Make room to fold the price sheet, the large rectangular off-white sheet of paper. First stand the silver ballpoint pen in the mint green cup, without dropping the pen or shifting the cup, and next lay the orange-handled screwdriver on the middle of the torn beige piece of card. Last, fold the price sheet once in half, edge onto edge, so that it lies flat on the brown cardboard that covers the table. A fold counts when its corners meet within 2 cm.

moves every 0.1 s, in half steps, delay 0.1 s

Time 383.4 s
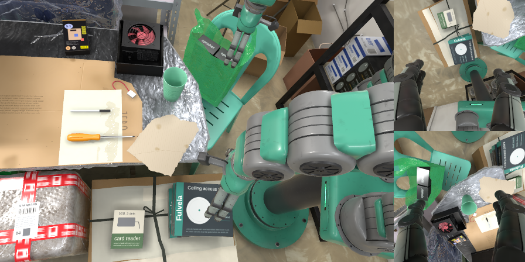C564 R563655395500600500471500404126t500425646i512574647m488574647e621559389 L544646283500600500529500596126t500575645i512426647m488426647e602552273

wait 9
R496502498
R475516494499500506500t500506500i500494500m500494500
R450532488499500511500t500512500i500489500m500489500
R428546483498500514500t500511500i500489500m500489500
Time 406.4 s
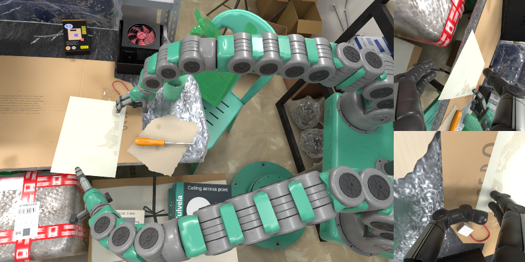C564 R487739375475597495405474482021t500527602i512565647m488565647e563645377 L455731298454560565465420549090t500554646i512447647m488447647e541656260

L501520507
Rt500499499i500501499m500501500
hold
Rt500500501i500501498
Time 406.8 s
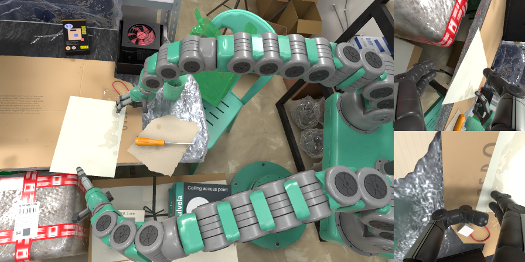C564 R488739375475597495405475482023t500526600i512567646m488566646e562645377 L455733299453560565465420549090t500554646i512447647m488447647e541658261

Ri500499499m500500501
Ri500498500
Rt500500501i500498501m500498502
Rt500500502m500496503
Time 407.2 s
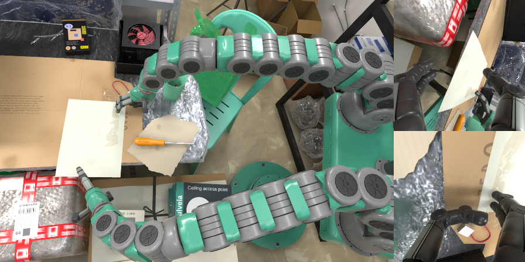C564 R488739375475597495405475482024t500527601i512567645m488568646e562645377 L455733299453560565465420549090t500554646i512447647m488447647e541658261

Rt500501502i500499501m500494503
R497502500500496497500t500501502i500499501m500493502
R498504497500492497500m500492501
R498504497500490497500t500499498m500493500
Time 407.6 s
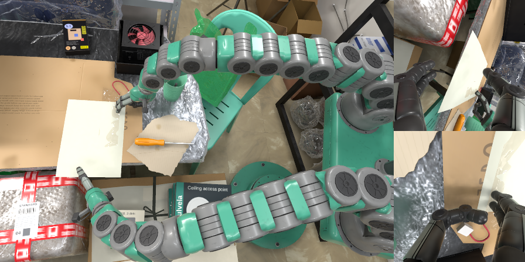C564 R487739375475597495405475480022t500528603i512566646m488566647e562645378 L455733299453560565465420549090t500554646i512447647m488447647e541658261

R498504497500488497500t500499497m500495499
R496502498500488497500m500494500
R498502497500488497500i500498501
R499502498500490497500m500496501
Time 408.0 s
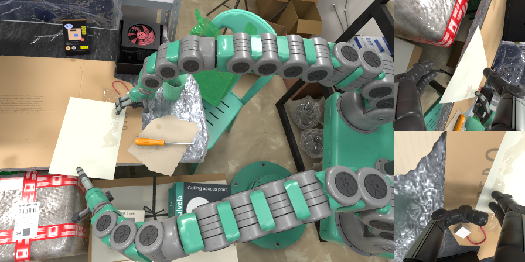C564 R487739374476597493407475472021t500527600i512567646m488563646e562647378 L455733299453560565465420549090t500554646i512447647m488447647e541658261

Rt500500501m500499502
R500504500m500500503
Rt500500502m500499503
Rt500501502i500499500m500501502
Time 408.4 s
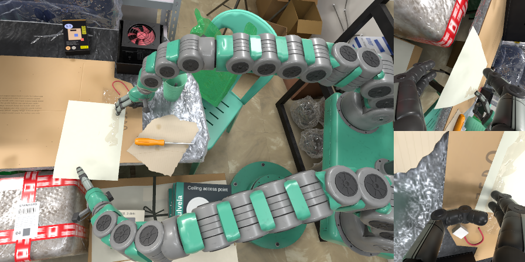C564 R487739374476597493408475470022t500527602i512566647m488565648e562647379 L455733299453560565465420549090t500554646i512447647m488447647e541658261

Rt500500501m500501500
Rt500500498m500501499
Rt500499497m500500498
Rm500501497
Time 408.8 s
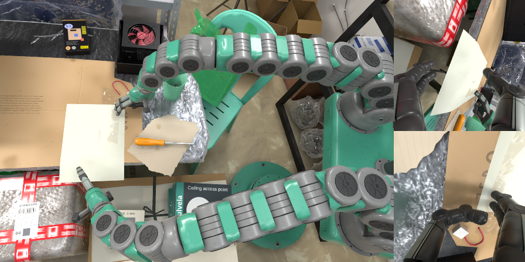C564 R487739374476597492408475470023t500527600i512566646m488567646e562647379 L455733299453560565465420549090t500554646i512447647m488447647e541658261

Rm500500497
Rm500499500
Ri500499501
Rt500500501i500498502m500499502 L491500515504502502500
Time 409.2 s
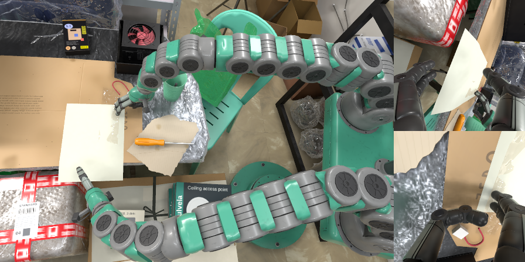C564 R487739374476597492408475470024t500526600i512567646m488567645e562647379 L455733299453560565465420549090t500554646i512447647m488447647e541658261

Ri500497502 L480498533508506507500
Rt500501502i500496502 L474494548512510509500
Rt500501502i500495501 L472486552513510510500
Ri500494501 L478474543511506507500
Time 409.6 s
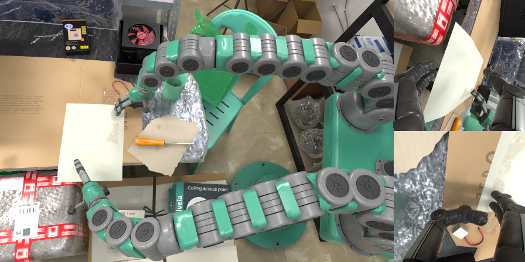C564 R487739374476597492408475470022t500527602i512566647m488566646e562647379 L450731309455553572472415545090t500554646i512447647m488447647e539666263

Rt500500499i500494501 L487456533507504505500
Rt500499498i500493501 L493444531505502503500
Ri500496500 L497446535
Ri500497500 L499458544
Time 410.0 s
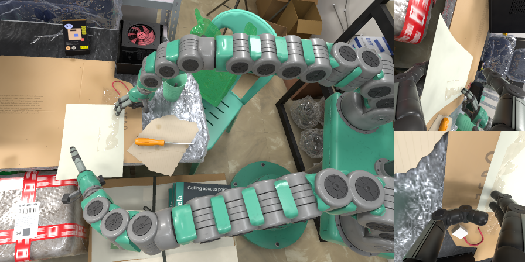C564 R487739374476597492408475470023t500527601i512566646m488566646e562647379 L449722315455550574474413542090t500554646i512447647m488447647e538661266

Ri500499500 L498462550
L496466554
Rt500501501i500500501m500498501 L496470556
Rm500497501 L497474558
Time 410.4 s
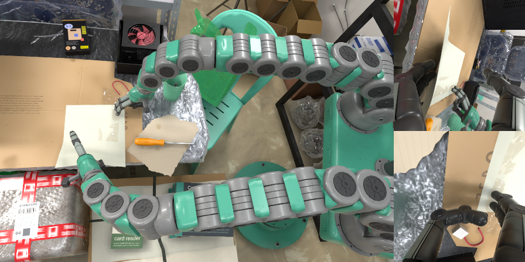C564 R487739374476597492408475470023t500527601i512567646m488567646e562647379 L448715326455550574474413542090t500554646i512447647m488447647e538654272

Rt500501502 L500476558
R501498502t500501502 L500480561
R501492502t500500501m500498500 L498484562
R501480517t500499498i500499500m500499500 L498490562
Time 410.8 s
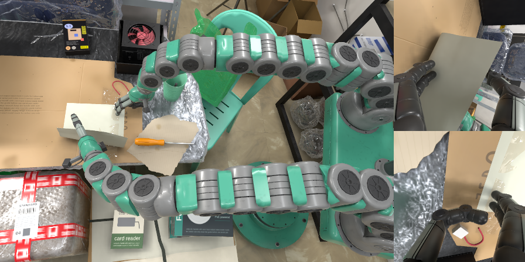C564 R487738374477597493408476470021t500528603i512566647m488565647e562647379 L448711338455550574474413543090t500554646i512447647m488447647e538651280

R499470541t500499497m500501500 L499496564
R496466564 L498508560
R495466572 L498520555
R496474564 L499528544
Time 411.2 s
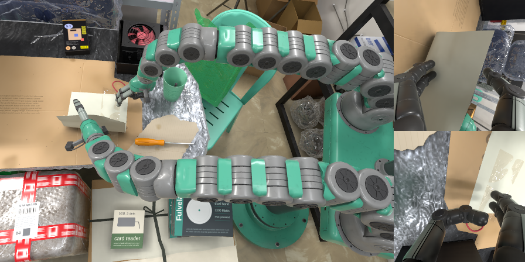C564 R487732385477597493408476470022t500527600i512566647m488566647e563644386 L448712351455550574474413543090t500554646i512447647m488447647e537654288

R498482550 L499532528
R499492528t500500501 L500524516
hold
R500500500t500500502
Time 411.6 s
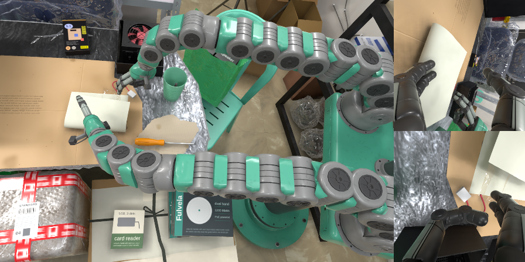C564 R487729392477597492408476470022t500527601i512566647m488566647e563644391 L448717355455550574474413543090t500554646i512447647m488447647e537659291

hold
hold
Rt500500498
R499500506 L498500504
R499500518 L497500510500496500500
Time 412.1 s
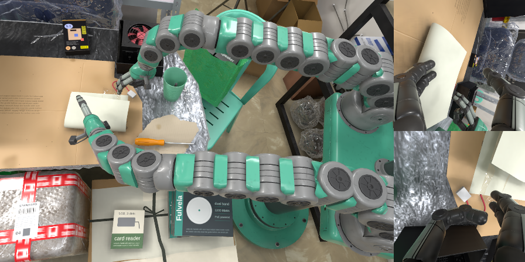C564 R487729392477597493408476470022t500527601i512566647m488566647e563644391 L448716355455550574474413543090t500554646i512447647m488447647e537659291

R499500528 L495500517500494500500
R499500531 L496500524500492500500
R500500526 L495500526500490500500
R500500520t500500501 L495500526500490500500
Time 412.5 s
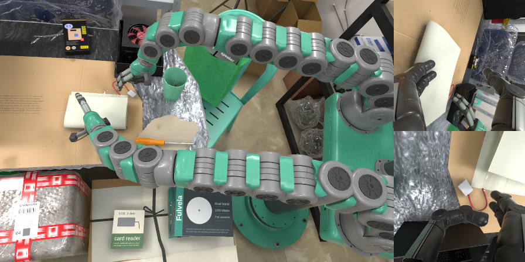C564 R486729397477597493408476470022t500527600i512566647m488566647e563646395 L447716359452550572472413541090t500554646i512447647m488447647e538658296

R501500512 L495500519500492500500
Rt500500502 L497500510
hold
Rt500501502
